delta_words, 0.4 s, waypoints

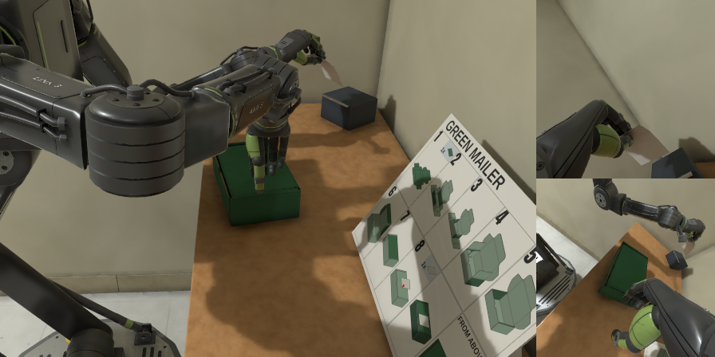R -9 469 764, 1 99 -16, -6 16 99, 51, tips 15 14 124, 21 80 125, 4 81 125, -12 80 122, -28 82 109. L 139 409 1268, 67 53 52, -42 85 -32, 0, tips 15 -42 124, 22 -52 125, 4 -54 125, -11 -50 121, -27 -50 109. Base. Camera 1422, 1 52 85, 100 -2 0

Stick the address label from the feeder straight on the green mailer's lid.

R right 0 tipaway 0 open 1t500501500i500500500m500499500r500500500l500500500 L left 10 down 1 near 11 tipaway 0t501489496i498510496m501504498r499499500l500500500 B500500500
